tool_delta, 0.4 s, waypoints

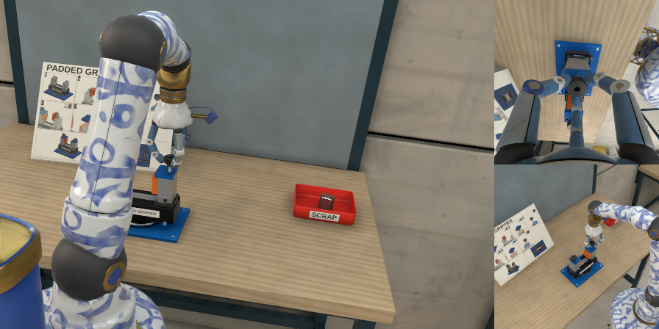R -129 516 1021, 1 100 1, -54 1 -84, 26, tips 0 -18 147, 18 11 146, -19 12 146. Camera 706, 5 45 89, 99 -10 0

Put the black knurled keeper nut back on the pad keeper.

R500500509500500500485t500509496i490495496m512494495
